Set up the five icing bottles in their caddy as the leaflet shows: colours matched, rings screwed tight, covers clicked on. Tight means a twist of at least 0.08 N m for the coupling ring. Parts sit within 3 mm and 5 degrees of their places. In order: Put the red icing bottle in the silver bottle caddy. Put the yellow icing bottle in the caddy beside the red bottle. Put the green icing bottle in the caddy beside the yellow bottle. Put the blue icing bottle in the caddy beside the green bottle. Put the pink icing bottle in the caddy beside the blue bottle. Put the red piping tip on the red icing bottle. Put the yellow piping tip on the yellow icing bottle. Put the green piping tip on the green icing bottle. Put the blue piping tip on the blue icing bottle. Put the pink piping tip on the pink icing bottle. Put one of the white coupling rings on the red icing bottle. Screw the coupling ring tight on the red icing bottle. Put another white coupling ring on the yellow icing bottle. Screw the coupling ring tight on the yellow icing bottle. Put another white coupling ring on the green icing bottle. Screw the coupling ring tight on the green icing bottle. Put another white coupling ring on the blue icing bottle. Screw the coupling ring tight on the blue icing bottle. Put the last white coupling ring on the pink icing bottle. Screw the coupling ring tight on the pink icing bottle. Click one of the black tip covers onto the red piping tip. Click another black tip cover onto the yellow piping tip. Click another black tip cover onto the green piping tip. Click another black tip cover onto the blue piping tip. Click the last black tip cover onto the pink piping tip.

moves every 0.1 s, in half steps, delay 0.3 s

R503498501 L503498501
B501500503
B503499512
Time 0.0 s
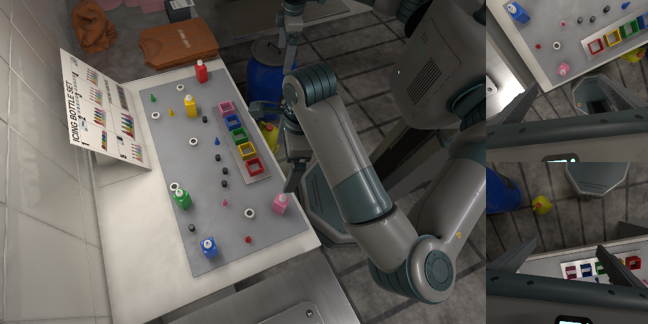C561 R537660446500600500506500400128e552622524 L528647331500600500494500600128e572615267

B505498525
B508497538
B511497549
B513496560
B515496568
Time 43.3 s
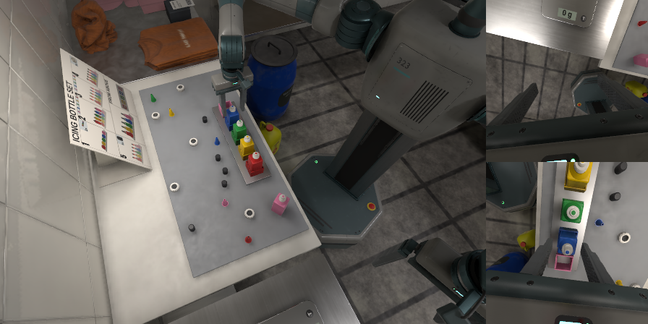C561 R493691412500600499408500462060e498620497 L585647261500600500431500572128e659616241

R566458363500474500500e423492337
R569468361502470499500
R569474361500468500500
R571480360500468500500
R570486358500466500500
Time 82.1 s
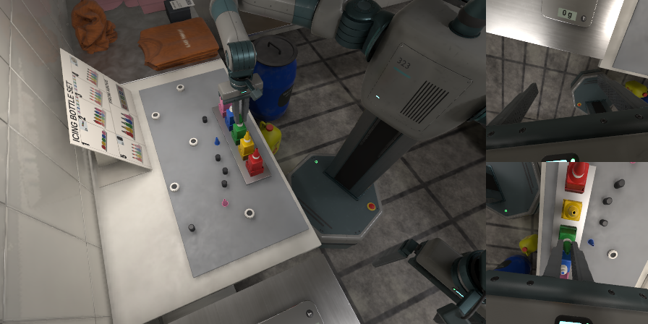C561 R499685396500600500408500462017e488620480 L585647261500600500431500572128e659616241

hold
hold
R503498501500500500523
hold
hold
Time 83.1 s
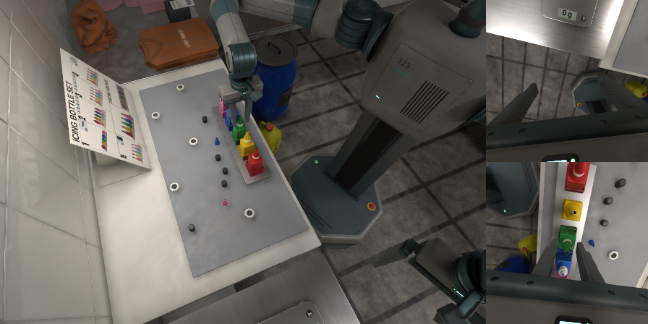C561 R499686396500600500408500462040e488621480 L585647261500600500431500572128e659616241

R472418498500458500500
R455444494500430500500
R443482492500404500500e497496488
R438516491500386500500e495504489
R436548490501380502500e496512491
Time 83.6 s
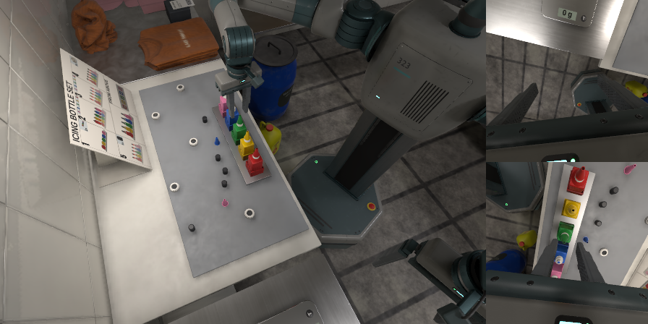C561 R497673396500600499414499449040e488617480 L585647261500600500431500572128e659616241

R437578492501378502500
R439606493501392502500
R451626494501416502500
R464626495499444503500
R481606498499470503500
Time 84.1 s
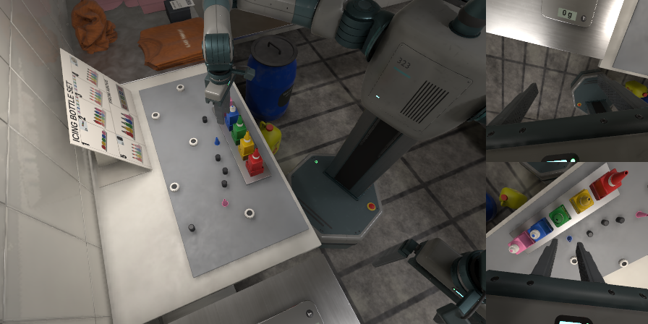C561 R484680394501600500475500403040e487618479 L585647261500600500431500572128e659616241

R493574499499486503500
R500540500
hold
hold
hold
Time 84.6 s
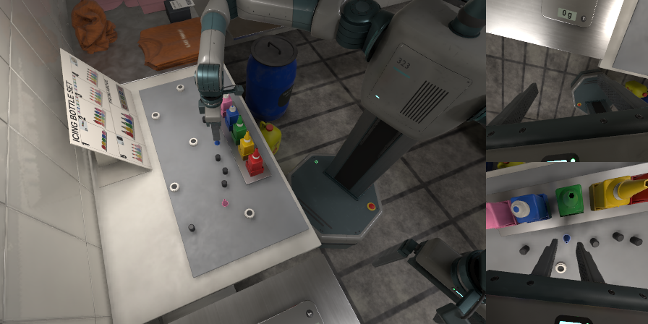C561 R478702393500600500508500400040e487626477 L585647261500600500431500572128e659616241

hold
R501518502
R498536501
R498552501
R500554500
R500546500
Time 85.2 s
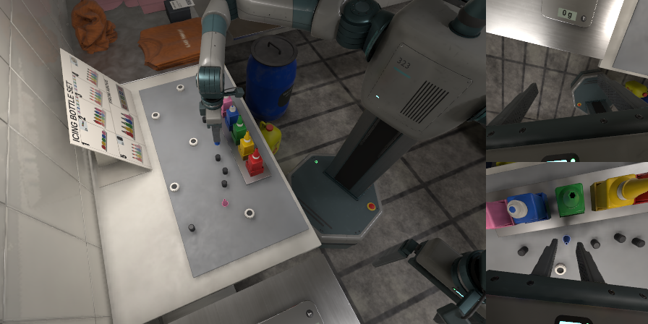C561 R478704393500600500508500400040e487627477 L585647261500600500431500572128e659616241

R503536501
R503520501
hold
hold
hold
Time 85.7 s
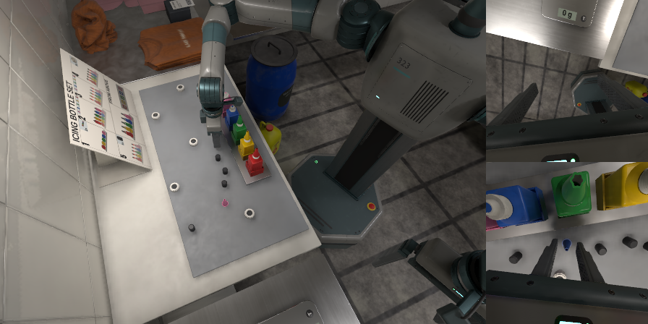C561 R477714393500600500508500400040e487630476 L585647261500600500431500572128e659616241

R502498499500500500473
hold
hold
hold
R503494501
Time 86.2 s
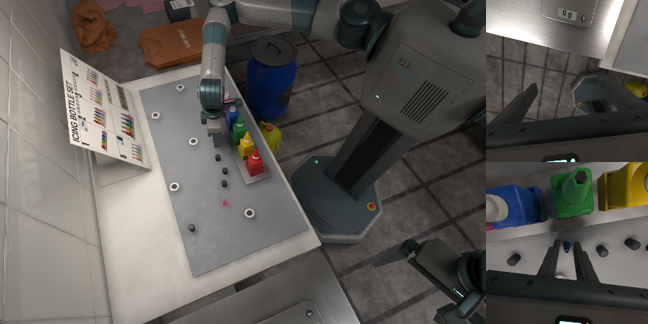C561 R477715393500600500508500400016e487631476 L585647261500600500431500572128e659616241

R504476503e498486501
R504452503
R505418506
R510388511
R520368524
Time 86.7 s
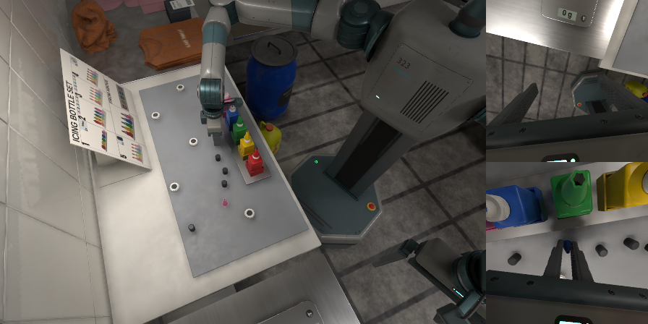C561 R477714393500600500508500400017e487630476 L585647261500600500431500572128e659616241

R531362538
R547368557
R556384573
R563418581
R561456577
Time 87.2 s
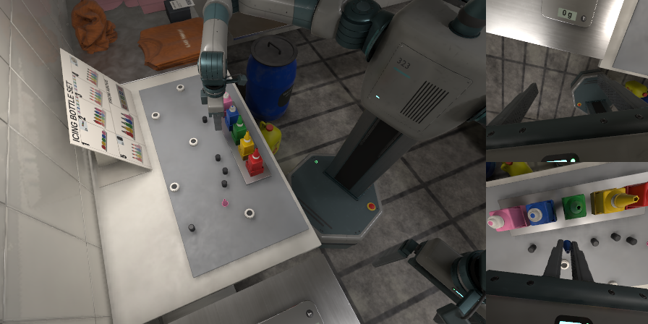C561 R480691397499600500508500400017e488623481 L585647261500600500431500572128e659616241

R548496559
R531524538
R516526519
R508518507
hold
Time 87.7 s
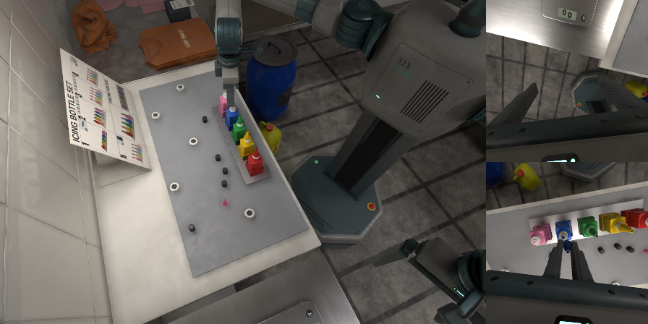C561 R491679411499600500508500400017e496618495 L585647261500600500431500572128e659616241

hold
hold
hold
R501508502
R502518504
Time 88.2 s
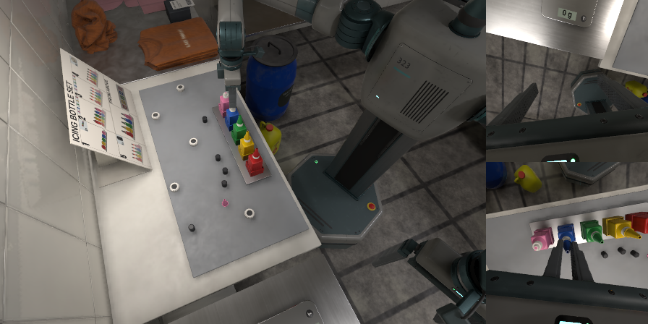C561 R492682413500600500508500400017e498618497 L585647261500600500431500572128e659616241

R502524504
R501524502498500501500
R503516501
hold
hold
hold
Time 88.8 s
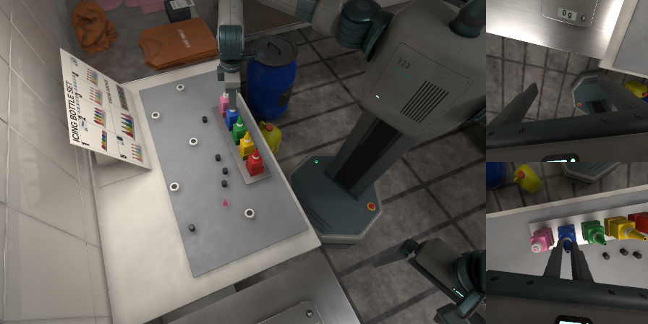C561 R492685413500600500508500400017e498619498 L585647261500600500431500572128e659616241

R503498501500500500523
hold
hold
hold
R503486501
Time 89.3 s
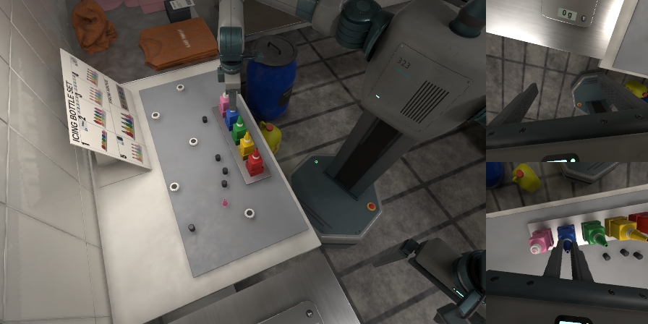C561 R492686413500600499508499400028e499619498 L585647261500600500431500572128e659616241

R503466501
R503442501
R503424501
R503426483
R500442453
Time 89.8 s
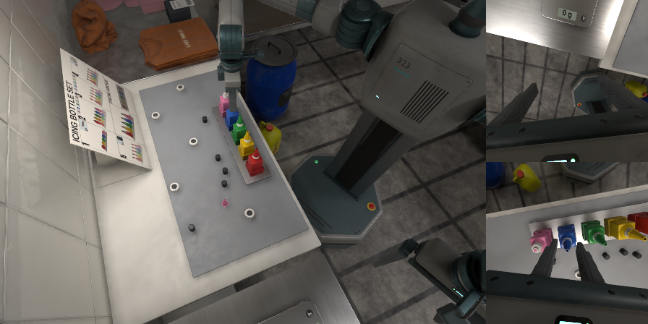C561 R492684413500600499508499400040e499619498 L585647261500600500431500572128e659616241

R497470415
R494494379e424498372
R494514357e424500352
R494526346
R496536345
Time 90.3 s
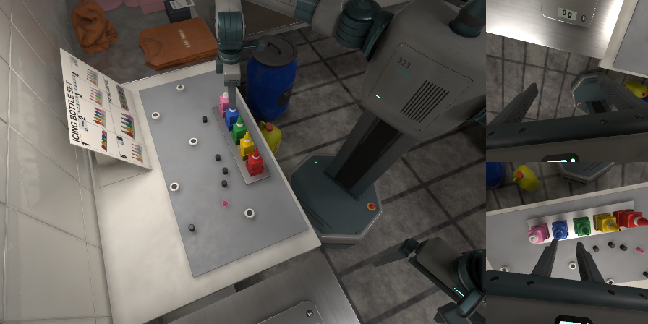C561 R492672405500600499508499400040e494618492 L585647261500600500431500572128e659616241

R494540346
R495546348
R495552348
R494558350
R494562352e494530355
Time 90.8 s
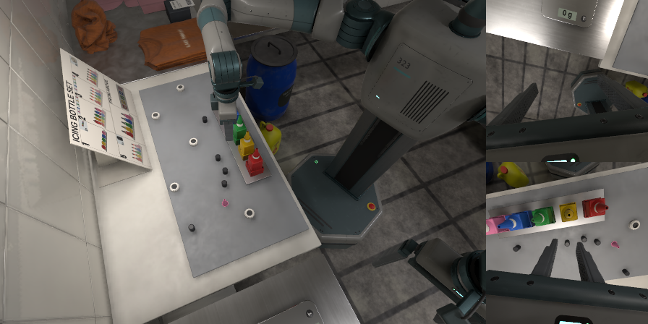C561 R490679374500600500508500400040e481619461 L585647261500600500431500572128e659616241

R493570359
R494574366
R494576390
R496570420
R497554455
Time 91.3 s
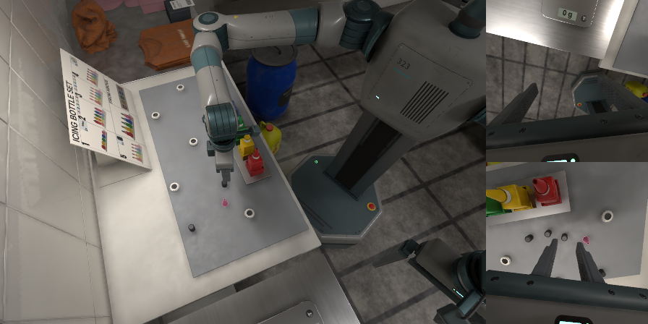C561 R489691344501600501508501400040e478625431 L585647260500600500431500572128e659616241

R498532481
R500514496498500501500
R500502500
hold
hold
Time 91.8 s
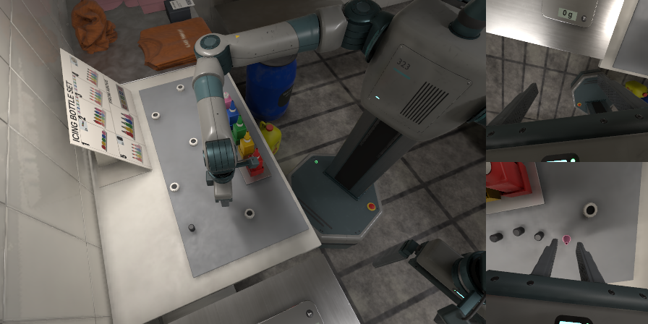C561 R488703330500600500508500400040e480632415 L585647260500600500431500572128e659616241

R501498502
hold
hold
R502498504
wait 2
R499518503
R497536504
R497552504
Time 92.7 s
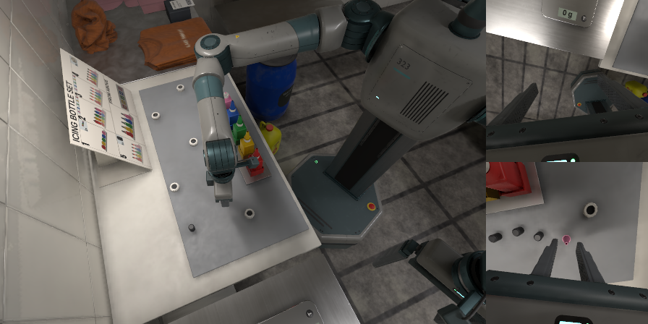C561 R488703330500600500508500400040e480632416 L585647260500600500431500572128e659616241

R499554503
R499548503
R501536502
R502522504
hold
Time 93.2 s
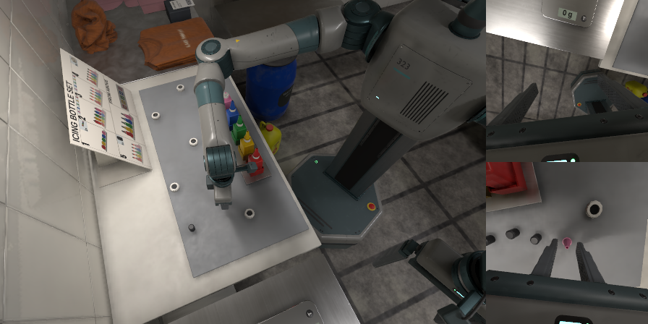C561 R487711331500600500508500400040e481636416 L585647260500600500431500572128e659616241

R501502502
hold
hold
R501498502500500500473
hold
hold
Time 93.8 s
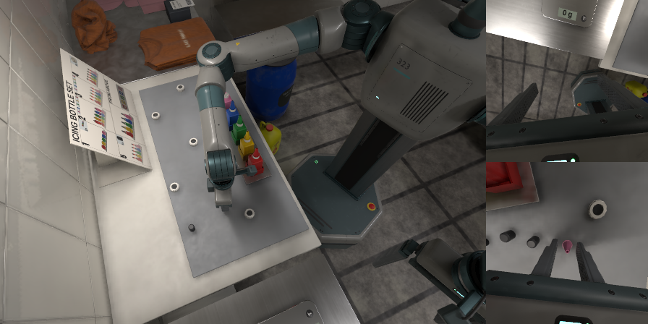C561 R487715331500600500508500400040e481638416 L585647260500600500431500572128e659616241

hold
R502484504
R502460510
R503428530
R502404561
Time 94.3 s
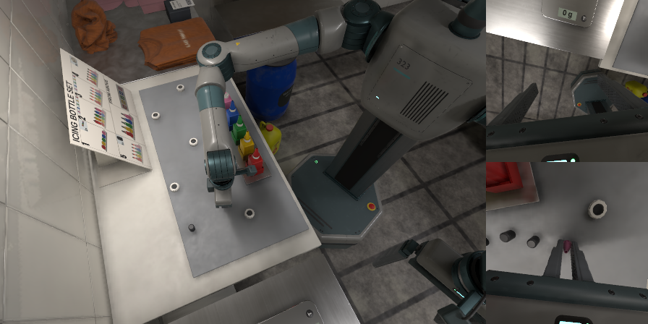C561 R487715331500600500508500400017e481638416 L585647260500600500431500572128e659616241

R500392595
R500392622
R499400640
R499410648
R497420654e510456643
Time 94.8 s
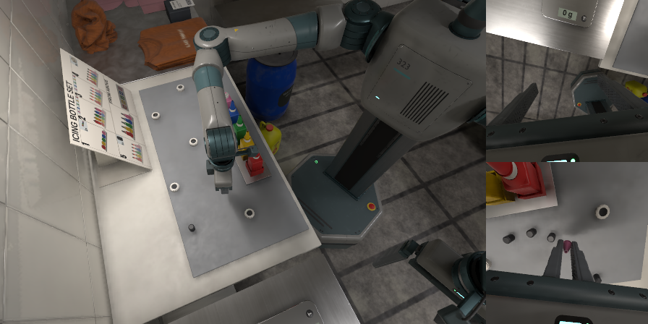C561 R487700340499600499508499400017e479632424 L585647260500600500431500572128e659616241

R499428657e520458650
R499434662
R501442666
R499448666
R500454668
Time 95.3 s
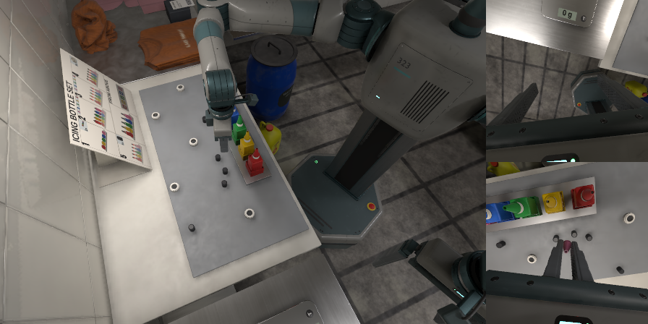C561 R486682370499600499508499400017e479622453 L585647261500600500431500572128e659616241

R501464670
R500474673
R500492664
R500516650
R502538616
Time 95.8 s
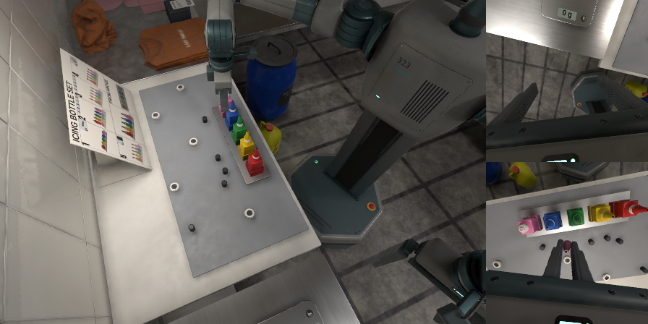C561 R486673404500600499508499400017e490617485 L585647261500600500431500572128e659616241

R501554572
R501550535
R501534511
hold
hold
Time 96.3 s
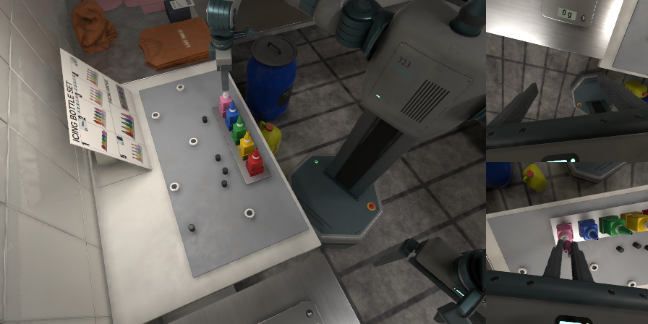C561 R485679429500600499508499400017e509616510 L585647261500600500431500572128e659616241

hold
hold
hold
hold
R504498498
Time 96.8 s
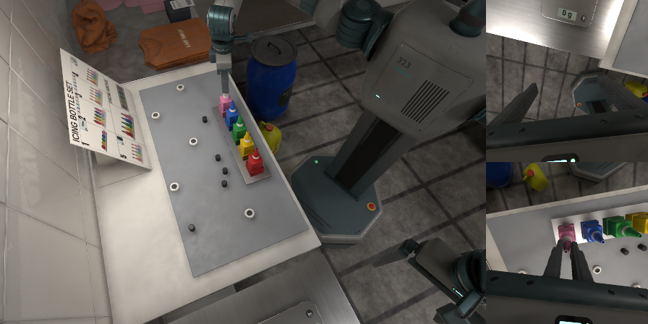C561 R485682430500600500508500400017e510616511 L585647261500600500431500572128e659616241

R503498496
hold
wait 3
R504508500
R504516503
R504524503
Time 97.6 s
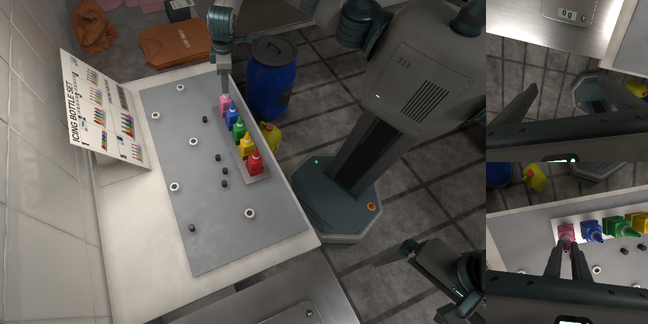C561 R485682429500600500508500400017e510616511 L585647261500600500431500572128e659616241

R503522501
R503516501
hold
hold
hold
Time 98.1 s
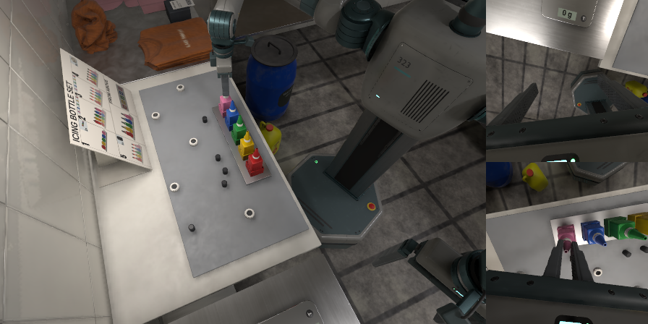C561 R485686429500600500508500400017e510616511 L585647261500600500431500572128e659616241

hold
hold
R502498499500500500533
hold
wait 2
R503484501
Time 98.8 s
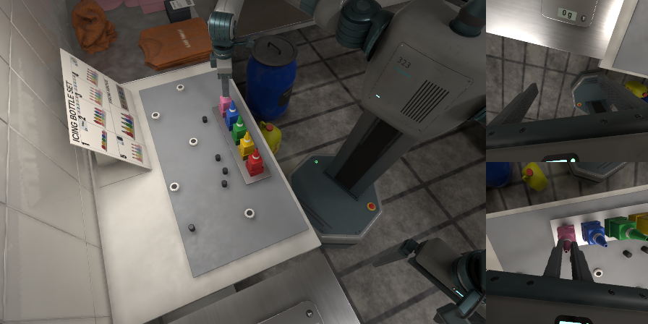C561 R485686429500600500508500400017e510616511 L585647261500600500431500572128e659616241

R504458503
R498432496
R490410483500496500500
R469422457500492500500
R444456427500484500500
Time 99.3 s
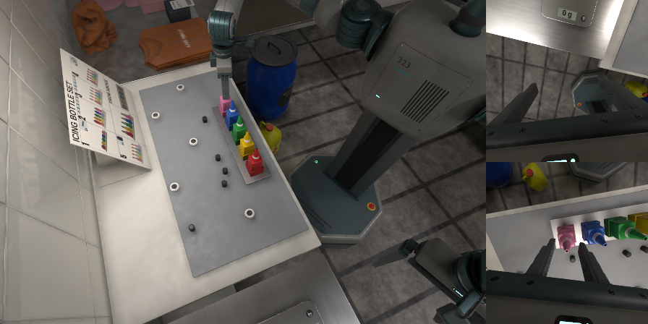C561 R485685429500600500508500400050e510616511 L585647261500600500431500572128e659616241

R423502403500476500500
R413544391500472500500
R410574390501470502500
R415592394501470502500
R421606402499474503500e442522395
